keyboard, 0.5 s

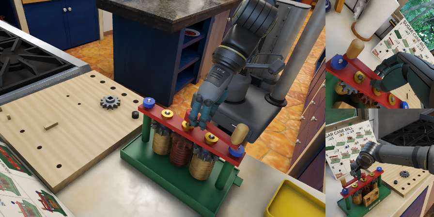R 117 286 339, 0 100 0, -69 0 -73, 11, tips 13 26 104, 19 49 105, 4 50 105. Base. Camera 471, 7 61 79, 99 -11 0

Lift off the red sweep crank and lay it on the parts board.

> a1 r13 x11
